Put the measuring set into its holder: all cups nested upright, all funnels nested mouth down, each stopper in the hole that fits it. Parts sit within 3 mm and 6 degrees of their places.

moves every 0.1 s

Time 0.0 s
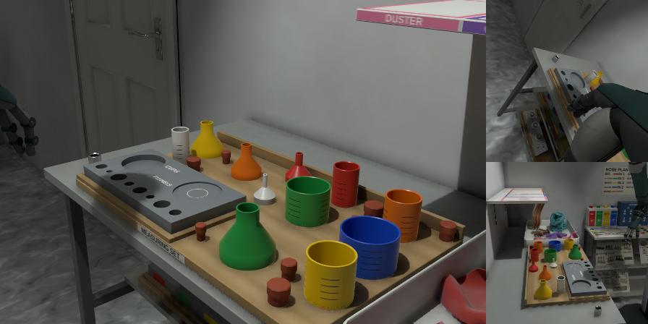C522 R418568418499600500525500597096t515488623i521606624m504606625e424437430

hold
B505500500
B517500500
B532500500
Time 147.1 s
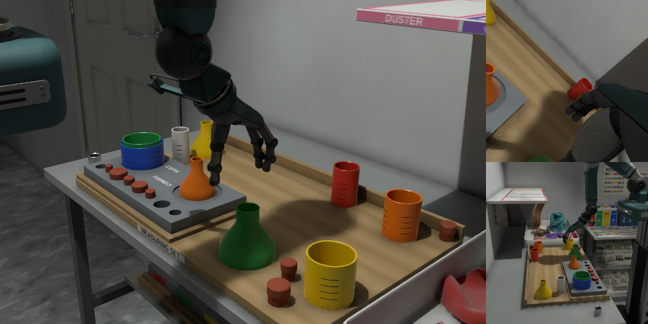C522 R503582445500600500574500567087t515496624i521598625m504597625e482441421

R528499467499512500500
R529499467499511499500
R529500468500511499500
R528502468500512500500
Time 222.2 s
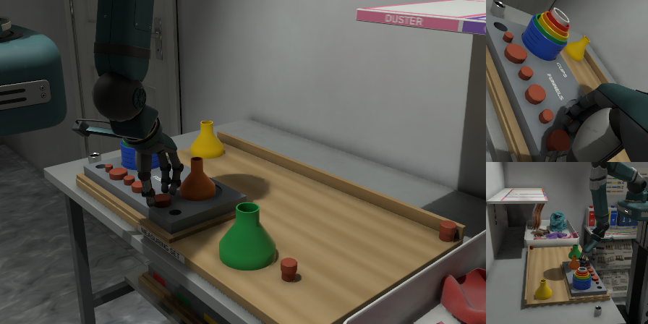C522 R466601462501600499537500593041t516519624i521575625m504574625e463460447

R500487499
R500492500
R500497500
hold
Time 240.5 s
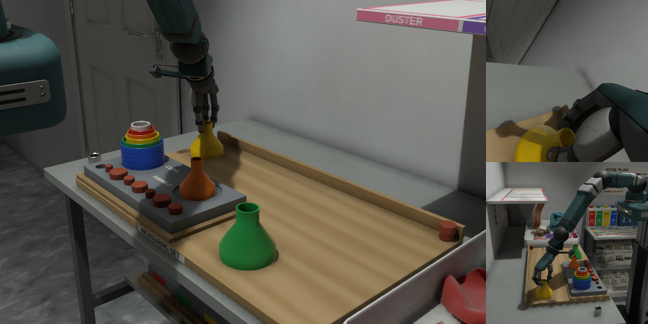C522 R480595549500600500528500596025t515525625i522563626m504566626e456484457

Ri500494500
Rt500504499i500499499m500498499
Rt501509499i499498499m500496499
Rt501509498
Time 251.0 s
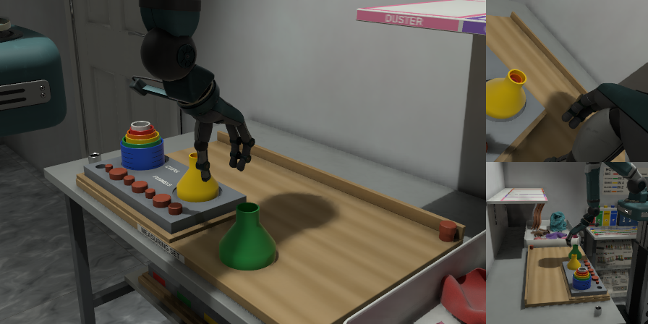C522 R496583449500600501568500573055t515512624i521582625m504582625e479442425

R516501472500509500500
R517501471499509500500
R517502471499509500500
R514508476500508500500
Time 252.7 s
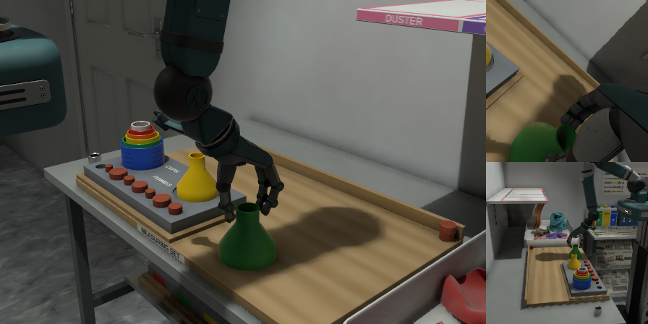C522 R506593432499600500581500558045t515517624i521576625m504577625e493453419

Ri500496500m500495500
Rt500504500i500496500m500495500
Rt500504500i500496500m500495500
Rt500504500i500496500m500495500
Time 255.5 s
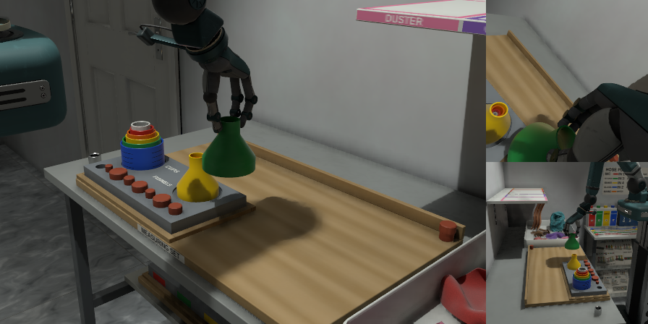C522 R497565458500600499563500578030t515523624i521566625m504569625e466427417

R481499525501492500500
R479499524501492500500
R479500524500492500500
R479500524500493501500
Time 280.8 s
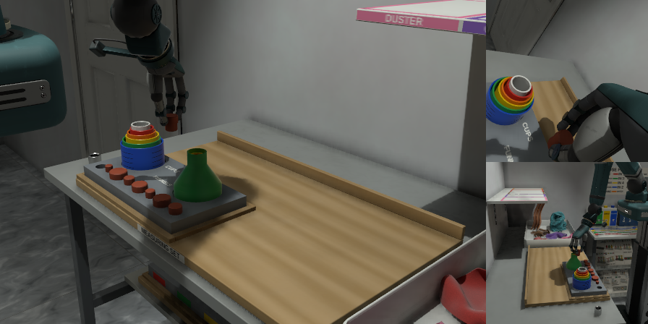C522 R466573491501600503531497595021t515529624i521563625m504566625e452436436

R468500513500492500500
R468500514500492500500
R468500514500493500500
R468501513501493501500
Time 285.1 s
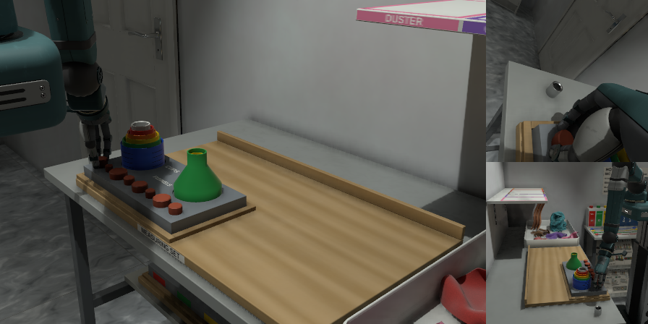C522 R426602507499600501500499600021t515528624i521562625m504566625e431464456

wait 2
Rt500505499i500497499
Rt500502500i500499500m500499500
Rt500499500i500501500m500501500
Rt500497500i500503500m500503500
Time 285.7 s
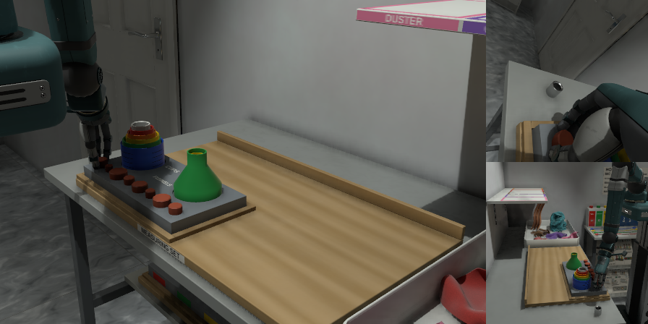C522 R426602508499600501500499600023t514527624i521563625m504566625e431464456

Rt500495500i500505500m500505500
Rt500492500i500511500m500508500
Rt501494500m500505500
hold
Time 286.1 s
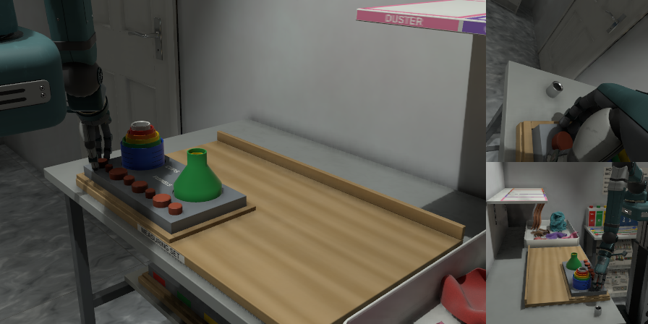C522 R426602508499600501500499600038t515520624i521572625m504574625e431464456

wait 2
Rm501501500
R500499499
R500498499
R500496499
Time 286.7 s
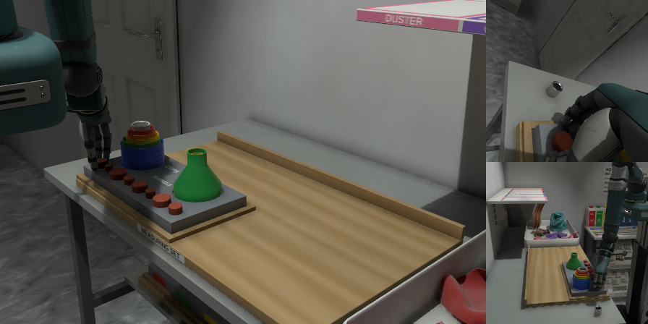C522 R426602507499600501500499600041t515519624i521574625m504575625e431464456

R500492499
R500488499
R500486498
R500489499
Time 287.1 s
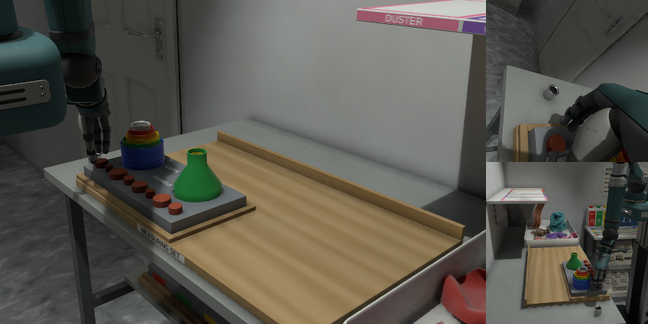C522 R426597507499600501500499600041t515519624i521574625m504575625e431460454

R500492500
hold
R500499500
hold
hold
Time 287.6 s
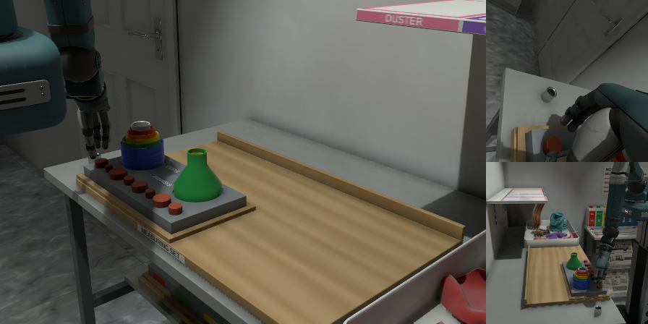C522 R426595507499600501500499600041t515519624i521574625m504575625e431458453

R499496501t500488500i500512500m500512500
R499491501t500476500i500524500m500524500
R500486500t500474499i500526499m500528500
R500482499t500479498i500517499m500520500
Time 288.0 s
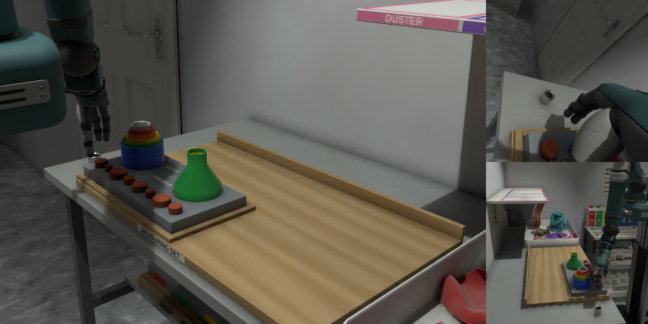C522 R426592507499600502500498600083t515499625i521596626m504597626e431455452

R500477496i500508499
R500474493i500504499
R500473490499500500500t500499500
R500473487
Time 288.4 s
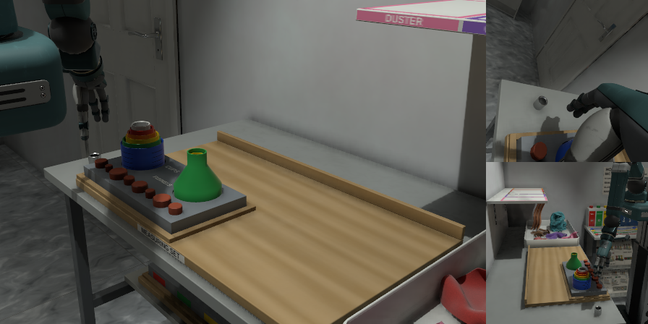C522 R426581504499600501500499600096t515487623i521605624m504606626e431445446

R499475483499499500500
R499477480
R499480480
R500483482499499500500
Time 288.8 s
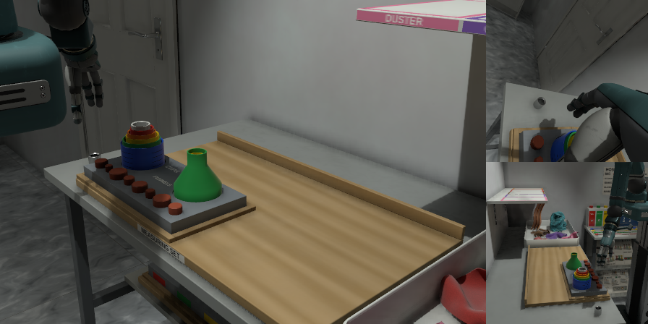C522 R426572497499600501499499600096t515488623i521606624m504606626e431435438

R501486484
R501488487
R501490490
R501493493
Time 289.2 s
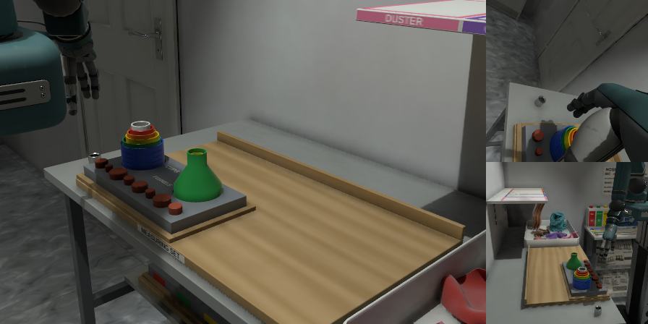C522 R426565490499600500499500600096t515488623i521606624m504606626e431429432

R500497497500500500500
hold
R500500500
hold
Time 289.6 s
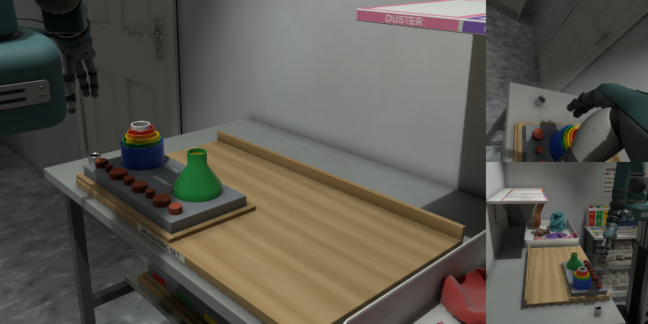C522 R426565490499600500499500600096t515488623i521606624m504606626e431429432

hold
hold
hold
hold
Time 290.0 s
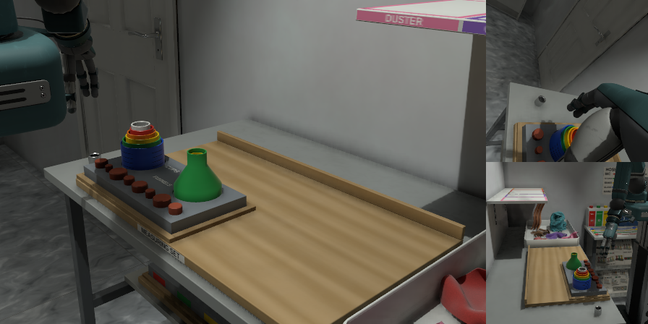C522 R427564490499600500499500600096t515488623i521606624m504606626e431428432

done
